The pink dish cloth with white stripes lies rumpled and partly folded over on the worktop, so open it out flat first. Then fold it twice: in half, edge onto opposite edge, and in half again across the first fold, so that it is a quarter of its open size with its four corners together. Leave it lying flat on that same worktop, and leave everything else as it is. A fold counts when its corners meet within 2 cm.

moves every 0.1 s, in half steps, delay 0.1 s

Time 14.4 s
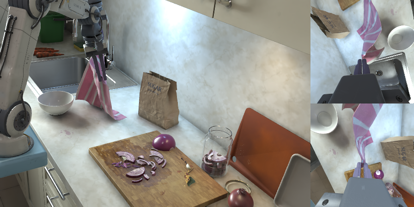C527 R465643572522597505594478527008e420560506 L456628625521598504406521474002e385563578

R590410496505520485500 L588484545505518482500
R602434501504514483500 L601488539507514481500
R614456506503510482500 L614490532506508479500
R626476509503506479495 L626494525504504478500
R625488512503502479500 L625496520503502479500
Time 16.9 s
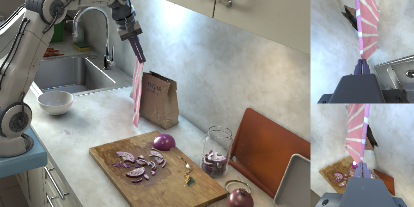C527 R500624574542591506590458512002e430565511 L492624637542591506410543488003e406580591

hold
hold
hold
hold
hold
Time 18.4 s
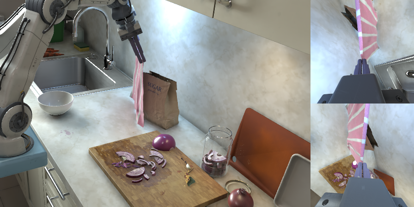C527 R500624574542591506590458512002e430565511 L492624637542591506410543488003e406580591

hold
hold
hold
hold
hold
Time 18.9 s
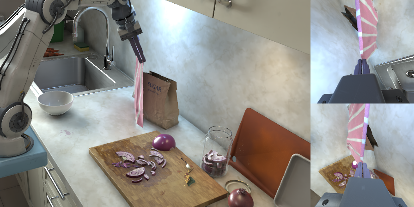C527 R500624574542591506590458512002e430565511 L492624637542591506410543488003e406580591

hold
hold
hold
hold
hold
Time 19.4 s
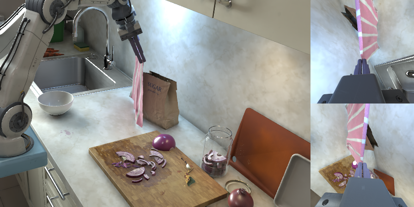C527 R500624574542591506590458512002e430565511 L492624637542591506410543488003e406580591

hold
hold
hold
hold
R479512497500500506500 L480512499500500506500
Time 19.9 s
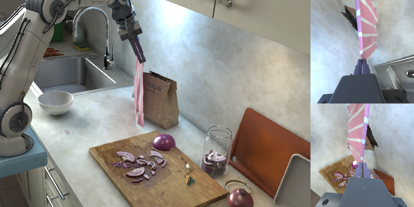C527 R500624574542591506590458512002e430565511 L492624637542591506410543488003e406580591

R455526494499500511500 L456528496499500511500
R428540491497500518500 L430540493497500518500
R412550488496500522500 L411550490496500522500
R405564486496500522500 L404564488497500524500
R402578485497500521500 L400578487497500521500
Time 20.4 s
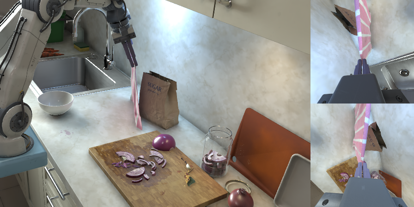C527 R489631572533594504593467513002e427563509 L481631635533594504407533487002e400574589

R400588487497500518500 L400588487497500518500
R400594487499500517500 L400592487499500517500
R400594487498500515500 L399594488499500517500
R402594485499500517500 L400596487499500517500
R402596485499500517500 L402596485498500515500
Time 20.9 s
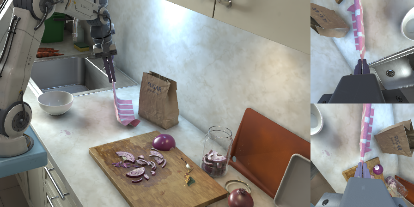C527 R471647570522597503596477513002e423561507 L463647633522597503403522487002e393569586

R405596486498500515500 L403596487498500515500
R409598487498500515500 L409598487498500515500
R414600488498500515500 L414600491498500515500
R420600488497500518500 L421600490499500517500
R424600490499500517500 L424600490499500517500
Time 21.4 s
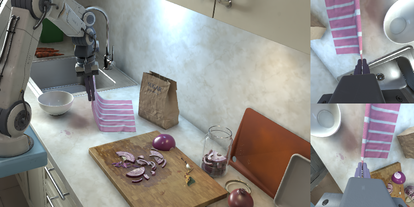C527 R450669567511599501598489513002e421563512 L442669630511599501402511487002e389568587

R427600490499500517500 L427600490499500517500
R430596490499500514500 L430596490498500515500
R438582491499500511500 L437582492
R444568491 L444568494
R451556493 L449556494
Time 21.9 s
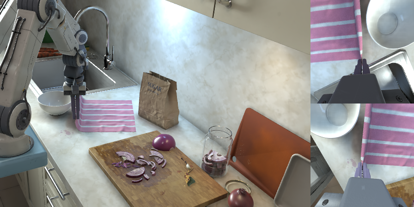C527 R437687565501600500599499514002e421567520 L429687629501600500401501486002e392571592

R455548494499500501529 L456548493501500501529
R469532495 L469534495
R482518497500500500500
hold
R497500500 L497498500
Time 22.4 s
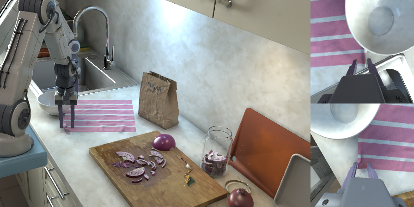C527 R429696564500600500599500514031e419571526 L421696627500600500401500487031e392573595

R497484500 L494484500
R492466499 L492466499
R485444498 L485444498
R479432497 L479432497
R483444496 L482446497
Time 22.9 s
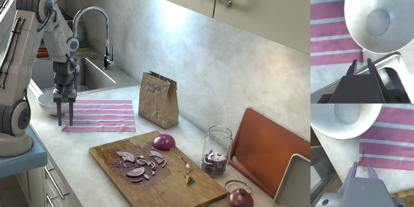C527 R428692564500600500599500514031e418568523 L420692627500600501401500486031e389571593

L490468498
hold
hold
hold
L500500500
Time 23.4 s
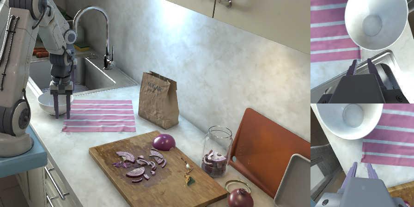C527 R426685563500600500599500514031e416565517 L417685627500600500401500486031e385567589

R500518503 L504518502499502499500
R501550507500502497500 L511550506500504497500
R501570507502504496500 L514570507499504496500
R500566506 L510566505
R500550503 L505550503
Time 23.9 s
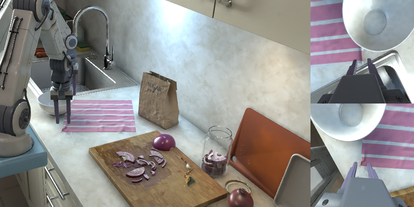C527 R426693564502600500599498512031e416568522 L419693628501600500401501488031e388570593

R501538501 L503538500501500499500
R501528501500500500492 L503528500501500499492
R503516500
R503506500500500497493 L503506500500500497492
L503504500500500497500
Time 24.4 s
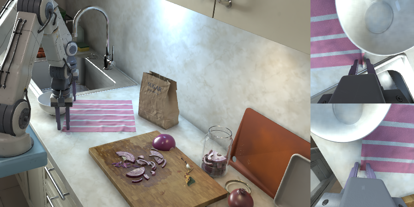C527 R426699565502600501599498512016e417572528 L420699628503600501401503488015e392574597

R503504500500500497492 L503504500500500497493
R504504499 L504504499
R504504499 L504504499
R506504500 L506504500
hold
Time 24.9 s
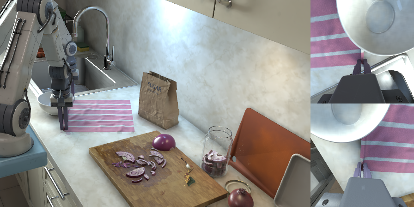C527 R427699565504600501599496512006e417572528 L420699628504600501401504488007e391574597

hold
R504496499 L503496500
R510478499 L508478501
R517456501500500503495 L517456501500500503495
R524434503500500506500 L524434503500500506500
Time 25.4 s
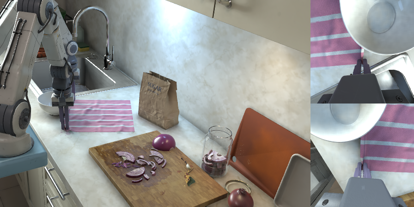C527 R428697565504600500599496512004e417571527 L421697628504600501401504489006e391574596

R524436503498500507500 L524436503499500508500
R517456501 L515456502
L508478501
hold
hold
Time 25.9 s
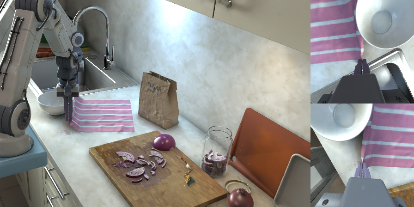C527 R431688565500600500599500512002e419567521 L425688629500600500401500489003e390570592

hold
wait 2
R530476503500502500500 L530476503
R560452508 L560452508500502500500
R591438513 L590438511
R605442514500502500500 L604442512500504500500
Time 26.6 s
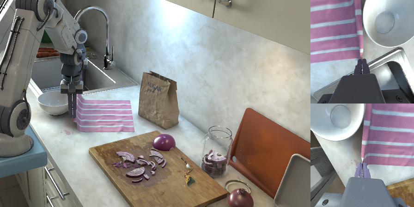C527 R439682566500600500599500511002e421566518 L433682630500600501401500489003e392571591

R617456514 L614454514
R622470515 L622468515500502497500
R625490515 L625490515
R625508515 L627508516
R625526515 L625526515
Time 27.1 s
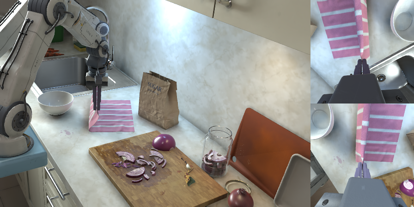C527 R461676569500600500599500510002e429568518 L454676633500600500400501490003e401577592

R622540515 L622540515
R613552513 L611552514
R598560512 L597562513
R583568509 L582568511
R569568508 L569570508
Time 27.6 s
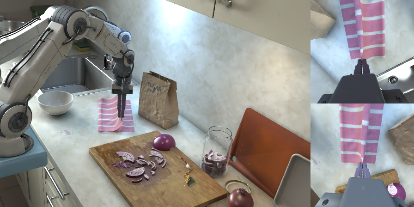C527 R484685572500600500599500510002e444579525 L477685636501600500400501490003e417597597

R545552506 L548552506
R525528504 L524530503501500499500
hold
R503502500
hold
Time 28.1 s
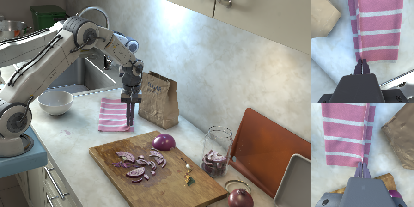C527 R491693573500600500599500510002e451588528 L484693637501600501400501490003e423611598

R499500499 L500498500
hold
hold
L501498501
hold
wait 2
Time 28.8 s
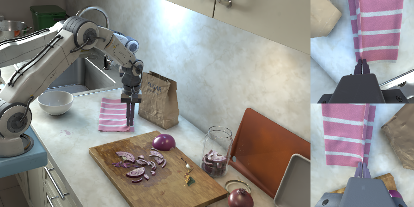C527 R491693573500600500599500510002e451588528 L485693637501600501400501490003e424611598

hold
R499506501500502500500 L507504502500500494500
R499510501 L514510504499502487500
R498514504 L520514504501502483500
R498514504500502500526 L521514506500502482526
R498512504 L517510504
R499508501 L510506502501500492500
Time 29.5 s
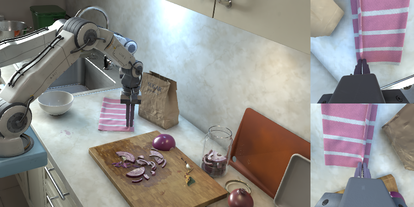C527 R491695574500600500600500509016e451589529 L487695637509600501401509491014e423610599

hold
R501500499 L501500499
R508494501 L508492501
R517490501 L517486501
R528494502 L525488502
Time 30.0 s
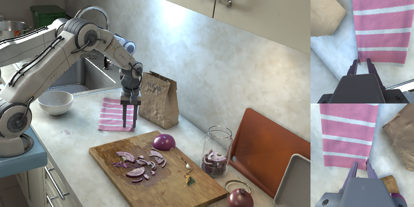C527 R491696574500600500600500509028e451589529 L489695638512599501401512491029e422609599

R534500502 L528496502
R537510502 L528506502
R537514502 L525514502
R527516503 L518518503
R515510502500500500503 L511512501
